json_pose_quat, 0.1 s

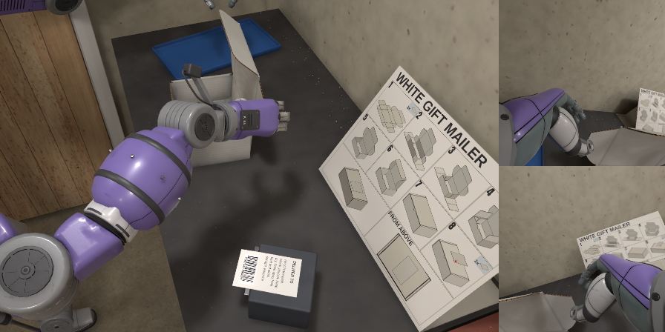R 632 -155 1058, 29 73 -62, 93 -36 1, 42, tips 15 18 125, 21 75 125, 4 75 125, -12 76 121. L 700 277 1059, 4 -78 -62, -100 -5 0, 41, tips 15 -18 125, 21 -75 125, 5 -75 126, -12 -76 122. Base. Camera 391 -768 1615, 23 64 -74, 94 -35 0
{"right": {"position": [0.632, -0.155, 1.058], "rotation": [0.245, -0.741, -0.510, -0.362], "gripper": 0.042, "thumb": [0.015, 0.018, 0.125], "index": [0.021, 0.075, 0.125], "middle": [0.004, 0.075, 0.125], "ring": [-0.012, 0.076, 0.121]}, "left": {"position": [0.700, 0.277, 1.059], "rotation": [0.300, 0.653, -0.620, 0.316], "gripper": 0.041, "thumb": [0.015, -0.018, 0.125], "index": [0.021, -0.075, 0.125], "middle": [0.005, -0.075, 0.126], "ring": [-0.012, -0.076, 0.122]}, "base": [0.000, 0.000, 0.000]}

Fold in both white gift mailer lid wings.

{"right": {"position": [0.637, -0.147, 1.051], "middle": [0.004, 0.076, 0.125]}, "left": {"position": [0.701, 0.268, 1.052], "gripper": 0.042}}
